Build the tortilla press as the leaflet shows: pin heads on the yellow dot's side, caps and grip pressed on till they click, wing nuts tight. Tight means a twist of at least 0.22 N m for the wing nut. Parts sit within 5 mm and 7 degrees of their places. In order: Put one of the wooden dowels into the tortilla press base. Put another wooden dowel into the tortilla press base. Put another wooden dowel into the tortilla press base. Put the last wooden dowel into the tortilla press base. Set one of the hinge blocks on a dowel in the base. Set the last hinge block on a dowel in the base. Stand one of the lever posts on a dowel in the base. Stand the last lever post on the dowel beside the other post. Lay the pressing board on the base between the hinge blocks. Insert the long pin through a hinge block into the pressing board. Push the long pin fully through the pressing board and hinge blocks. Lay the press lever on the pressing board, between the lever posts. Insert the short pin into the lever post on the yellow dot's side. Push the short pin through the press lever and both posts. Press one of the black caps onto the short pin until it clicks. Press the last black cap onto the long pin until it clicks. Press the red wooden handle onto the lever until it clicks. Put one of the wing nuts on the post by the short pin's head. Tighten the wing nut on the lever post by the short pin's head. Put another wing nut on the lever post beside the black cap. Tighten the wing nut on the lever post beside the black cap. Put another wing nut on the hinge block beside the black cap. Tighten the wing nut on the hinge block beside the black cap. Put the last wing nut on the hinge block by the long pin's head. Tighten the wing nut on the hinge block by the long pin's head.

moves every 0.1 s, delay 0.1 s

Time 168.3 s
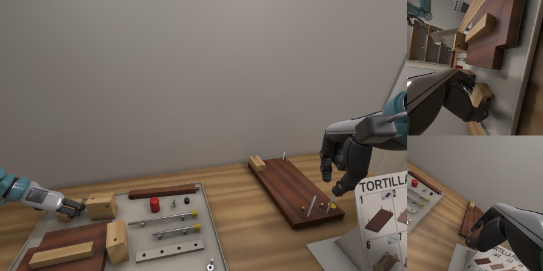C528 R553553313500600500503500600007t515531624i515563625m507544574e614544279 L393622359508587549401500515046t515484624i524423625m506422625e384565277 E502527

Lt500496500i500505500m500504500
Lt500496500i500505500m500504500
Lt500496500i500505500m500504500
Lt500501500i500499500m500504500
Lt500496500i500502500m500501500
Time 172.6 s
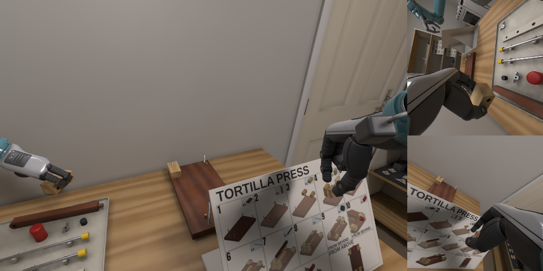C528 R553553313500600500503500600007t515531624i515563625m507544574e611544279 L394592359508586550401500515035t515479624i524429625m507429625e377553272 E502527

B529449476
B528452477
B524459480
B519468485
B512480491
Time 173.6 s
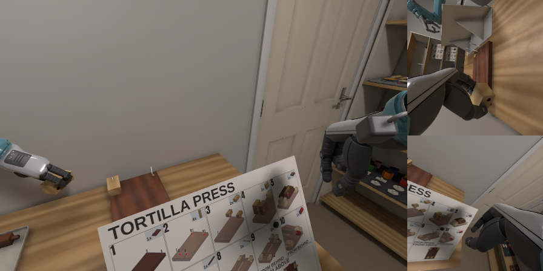C528 R553553313500600500503500600007t515531624i515563625m507544574e614544280 L394592359507587550401500515035t517479624i524429625m506429625e380553275 E502527

hold
hold
hold
hold
E503500
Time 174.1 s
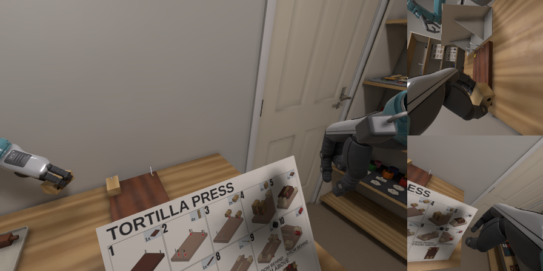C528 R553553313500600500503500600007t515531624i515563625m507544574e614544279 L394592359507587549401500515035t517479624i524429625m506429625e380553274 E502527

E520500
Lt500479495i499511498 E549500
E583500
E611500
E626500
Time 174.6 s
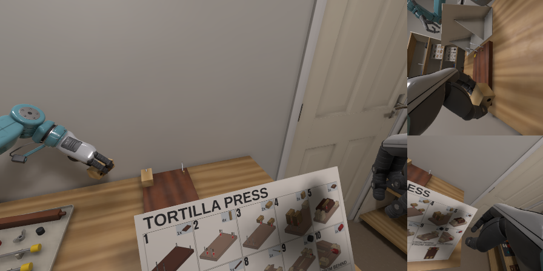C528 R571553299500600500526500597007t515531624i515563625m507544574e622544252 L426592380518587547407500537035t516479624i524429626m506429625e393553301 E515527

E625500
E608500
E578500
hold
hold
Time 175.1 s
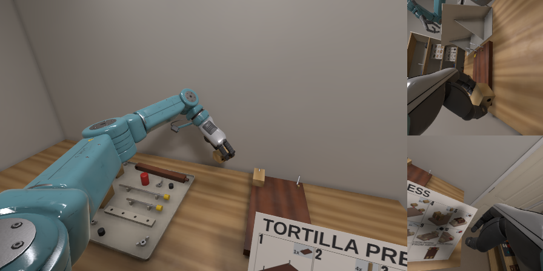C528 R598553248500600500575500567007t515531624i515563625m507544574e615544181 L522592396541587529443500582035t516479624i524429626m506429625e451553347 E549527

hold
hold
hold
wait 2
L512501497
L526502493
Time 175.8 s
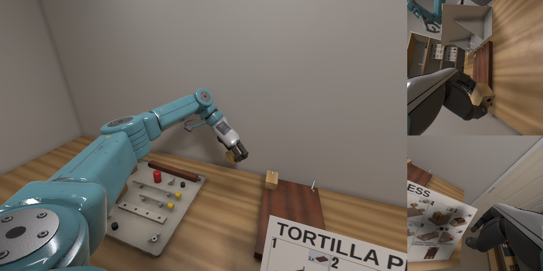C528 R599553244500600500577500564007t515531624i515563625m507544574e613544177 L529592395542587527446500584035t516479624i524429626m506429625e455553349 E551527

L540502489500497500500
L548501486500493500500
L556501483500485500500
L561502482500477500500e518499499
L566502481500472499500e523496498
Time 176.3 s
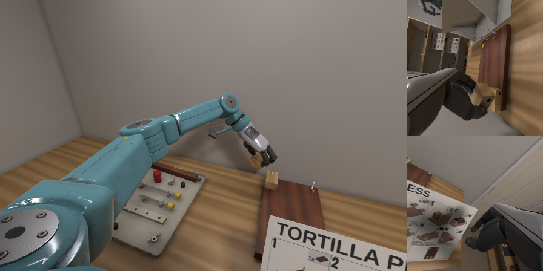C528 R599553244500600500577500564007t515531624i515563625m507544574e613544177 L552593389537587533434500575035t516479624i524429626m506429625e466554349 E551527

L568502480501471499500e533494495
L565504480501473499500e542493492
L560505482500476498500e546493488
L554510485500484498500
L547515487
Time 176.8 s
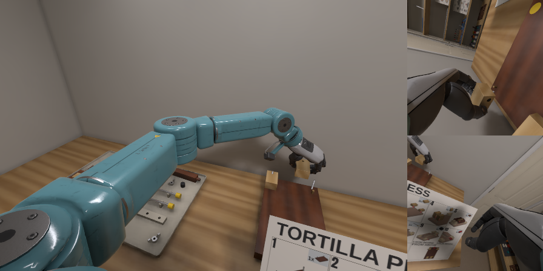C528 R599553244500600500577500564007t515531624i515563625m507544574e613544177 L585596380519587546407500538035t516479624i524429626m506429625e484551346 E551527

L531521492
L515523497
L504516500
hold
hold
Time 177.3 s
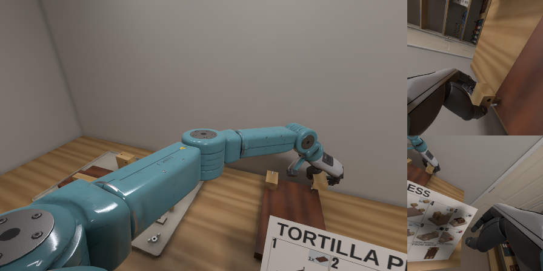C528 R599553244500600500577500564007t515531624i515563625m507544574e613544177 L596605377518586547406501535035t516479624i524429626m506429625e500556339 E551527

hold
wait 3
L499500501
hold
L499500500
hold
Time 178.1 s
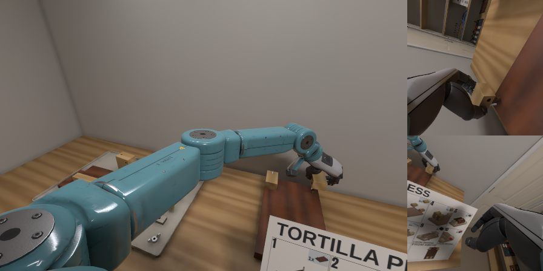C528 R599553244500600500577500564007t515531624i515563625m507544574e613544177 L596605377518586547406501535035t516479624i524429626m506429625e499556339 E551527

hold
hold
L498499501499500501500
L497499500498500502500
L497500500
L499503500
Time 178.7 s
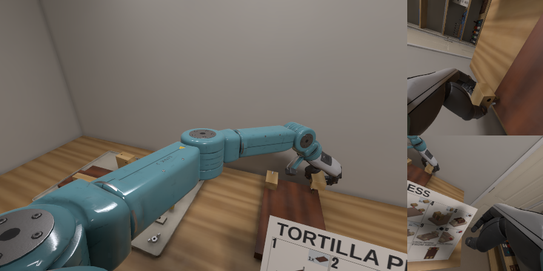C528 R599553244500600500577500564007t515531624i515563625m507544574e613544177 L595604377517587545406500535035t516479624i524429626m506429625e499556339 E551527

L500505500
L500505500
L500505500
L500505500
hold
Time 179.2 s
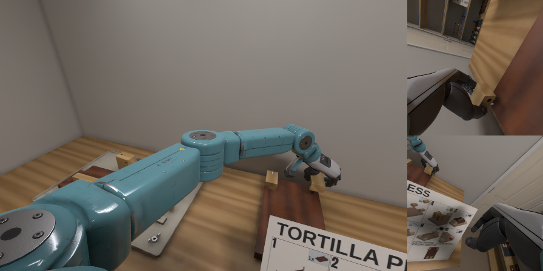C528 R599553245500600500577500564007t515531624i515563625m507544574e613544177 L595606377517587545406500535035t516479624i524429626m506430625e499556339 E551527

hold
Lt500480495m500509497
hold
hold
L499497501
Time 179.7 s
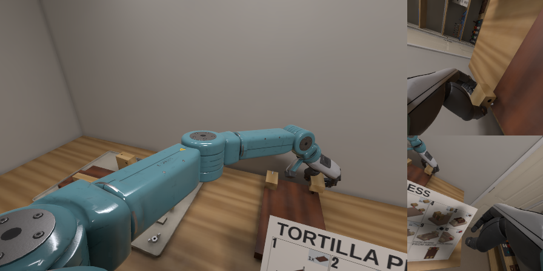C528 R599553244500600500577500564007t515531624i515563625m507544574e613544177 L595606377517587546406500535035t515479624i524430626m506430625e499557339 E551527

L499491500
L500492500
hold
L500499500
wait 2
L501500500497499501500
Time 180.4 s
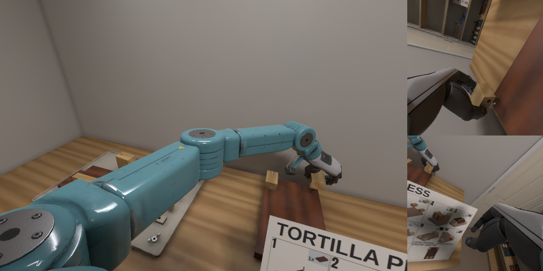C528 R599553244500600500577500564007t515531624i515563625m507544574e613544177 L594604377517588545406500535035t515479624i524430626m506429625e499555339 E551527

L501501500495498501500
L501502500
L500504501t502479495
L500505500
L500505500
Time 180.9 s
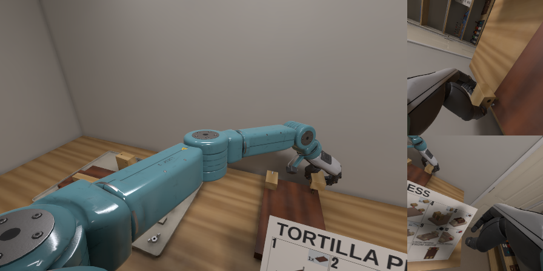C528 R599553244500600500577500564007t515531624i515563625m507544574e613544177 L595605377515590542406501533035t515479624i524430626m506429625e501556338 E551527

L500505500
L500505500
hold
hold
hold
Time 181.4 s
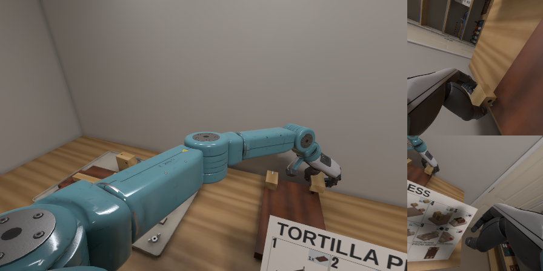C528 R599553245500600500577500564007t515531624i515563625m507544574e613544177 L595607377516589542406501533035t515479624i524430626m506429624e501557338 E551527

hold
hold
L499507500
L499513500t504479495i498511497
L499513500
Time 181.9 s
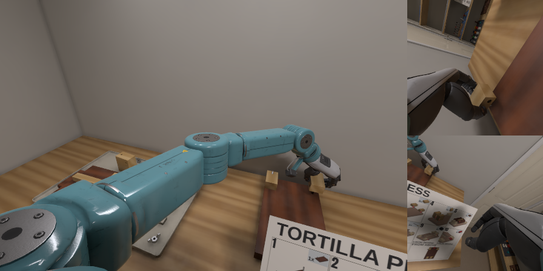C528 R599553244500600500577500564007t515531624i515563625m507544574e613544177 L595608377516589542406501534035t514479624i524430626m506429625e501557337 E551527

L500510499
L499512499
L499515500
L499516500
L499514500
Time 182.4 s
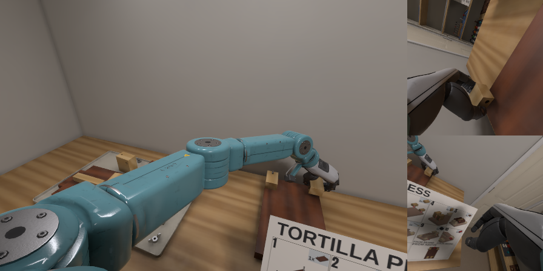C528 R599553245500600500577500564007t515531624i515563625m507544574e614544177 L595612377516589542406501533034t514479624i523430625m506429624e502560337 E551527

hold
hold
hold
L499502500
L499496500
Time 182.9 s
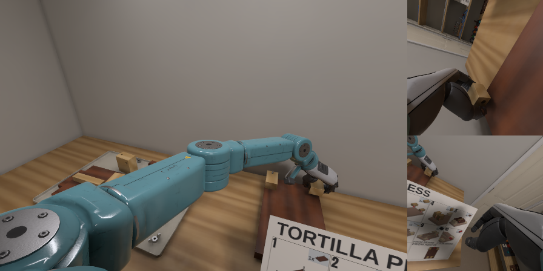C528 R599553245500600500577500564007t515531624i515563625m507544574e614544177 L595614377516589542406501533034t514479624i523430625m506430624e503561336 E551527

L499491501t506479495m500509498
L499486500e498490504
L499484500e498488504
L499485500e498490504
L499484500
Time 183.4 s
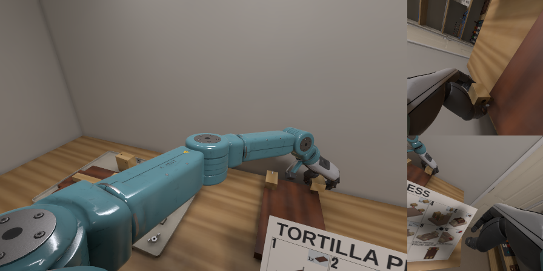C528 R599553244500600500577500564007t515531624i515563625m507544574e613544177 L595609377515590542406500534035t516479624i523429625m506429625e501558337 E551527

L500485500
L501491500t500479495
hold
L500500500
hold
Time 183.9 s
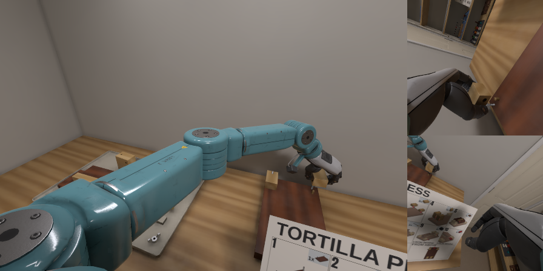C528 R599553244500600500577500564007t515531624i515563625m507544574e613544177 L595604377515590542406500533035t517479624i523429625m506430625e501555338 E551527

hold
L499505500498503503500
L498509500497506505500
L499508499497505503500
L500503500499502501500
Lt499479495
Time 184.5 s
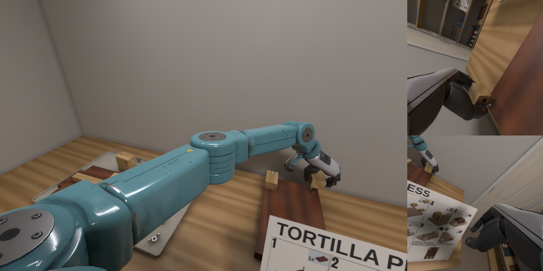C528 R599553244500600500577500564007t515531624i515563625m507544574e613544177 L594607377514591538408498539035t517479624i523429625m506430625e505556335 E551527

hold
hold
L501501500
L501502500
L501503500
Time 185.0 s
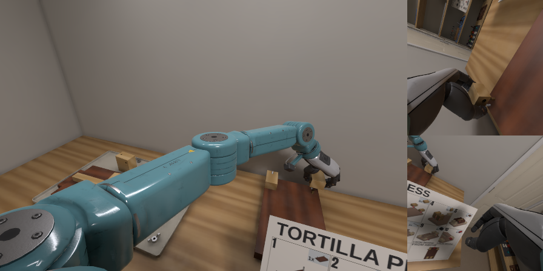C528 R599553244500600500577500564007t515531624i515563625m507544574e613544177 L594607377514591538408498539035t515479624i523429625m506429625e506556335 E551527

L501503500
L500504500
L500505500
L499506500
L500505500
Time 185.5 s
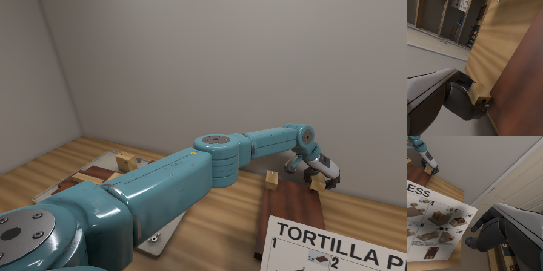C528 R599553244500600500577500564007t515531624i515563625m507544574e613544177 L595609377514591538408498539035t515479624i523429625m506429625e507557334 E551527

hold
hold
hold
hold
L500507499
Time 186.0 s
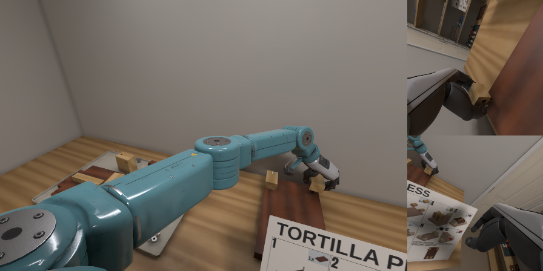C528 R599553244500600500577500564007t515531624i515563625m507544574e613544177 L595610377514591538408498539035t515479624i523429625m506429625e507557334 E551527

L500512499
L500513500
L500510500
L500509500t504480495i499511498
L500509500
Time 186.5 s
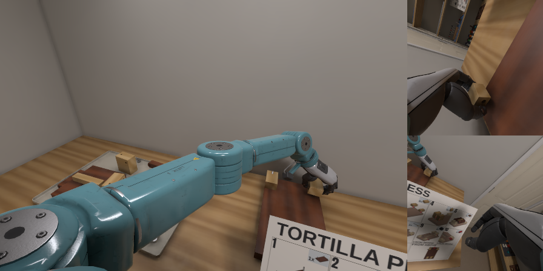C528 R599553244500600500577500564007t515531624i515563625m507544574e613544177 L594615377514592538408498539035t514479624i523430625m506429625e508559332 E551527

L500509499
L499507499
L499504500
hold
hold
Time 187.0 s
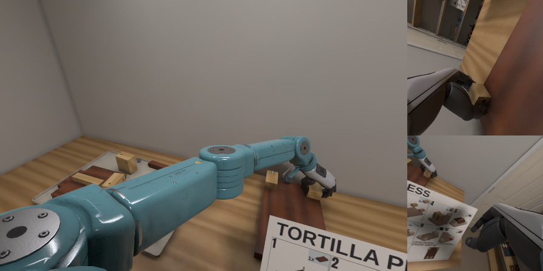C528 R599553244500600500577500564007t515531624i515563625m507544574e613544177 L595618377514591538408498539035t515479624i523429626m506429625e509561331 E551527

hold
Lt501490498i500506499m500505499
Lt499500500i500501500m500501500
L499502500t500501500i500499500m500499500
L499502500t500501500i500498500m500498500
Lt501501500i500498500m500498500
Lt501503500i500497500m500497500
Lt501506500i500493500m500495500
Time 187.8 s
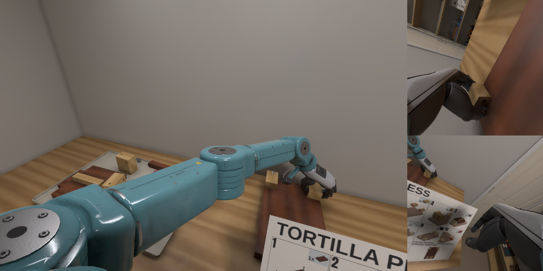C528 R599553244500600500577500564007t515531624i515563625m507544574e613544177 L595618377514591538408498539039t514481624i524427626m506427626e510561331 E551527

Lt501507500i500495500
Lt502506500
Lt502504500i500500499
Lt502503500
hold
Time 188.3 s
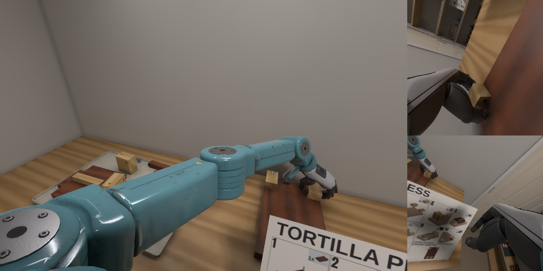C528 R599553244500600500577500564007t515531624i515563625m507544574e613544177 L594618377514591538408497539050t514487624i524422625m506422626e510561331 E551527

hold
Lt502501500
Lt502500501
L500499500
L500490500
L500479500t502499500
L500469500t500498500
L500468500t499498500
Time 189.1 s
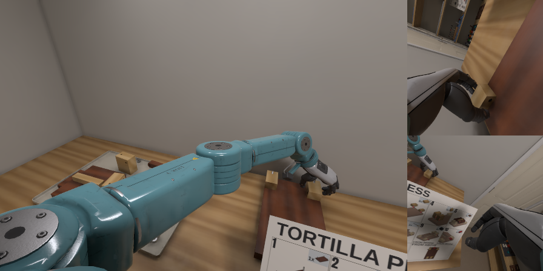C528 R599553244500600500577500564007t515531624i515563625m507544574e613544177 L594613377513591538408497539050t517487625i524421625m506422626e508559333 E551527

L501479500
L501492500
hold
hold
hold
R500498500 L500497500
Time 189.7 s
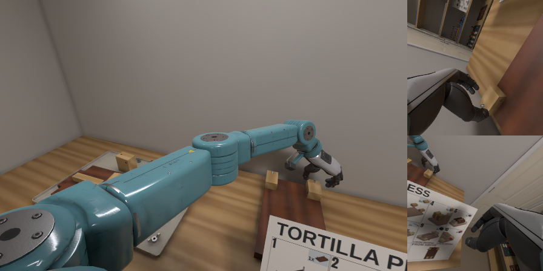C528 R599553244500600500577500564007t515531624i515563625m507544574e613544177 L595606377514591538408498539049t516485625i524421625m506422626e506555335 E551527

R499492500e498492499 L500490500e501495496
R499483499e497485499 L500482500e504490490
R499476499e496481501 L499475500500500499500e506485487
R499475499e496480501 L499474500501500499500e509479485
R500476500e495480500 L499473503e511474482
